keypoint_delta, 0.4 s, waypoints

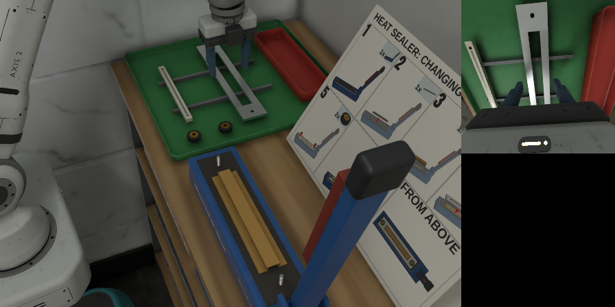R -12 667 941, 0 100 0, 92 0 38, 63. Base. Camera 717, -1 70 71, 100 1 0

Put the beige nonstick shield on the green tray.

R505433453499500501500500499 B500500500
